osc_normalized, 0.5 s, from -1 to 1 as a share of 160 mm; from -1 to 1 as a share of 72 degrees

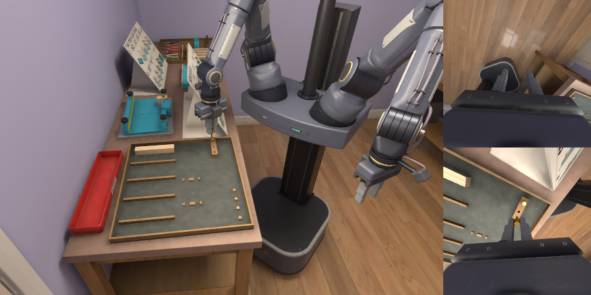R 373 -186 105, 0 0 -100, -97 24 0, 13. L 377 371 141, 0 0 -100, 91 -42 0, 39. Base. Camera 1025 400 713, -61 -50 -62, -64 77 0

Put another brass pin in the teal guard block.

[0.216, -0.289, 0.520, 0.001, 0.000, 0.004, 0.86, 0.000, 0.000, 0.000, 0.000, 0.000, 0.000, 0.29, 0.000, 0.000, 0.000]
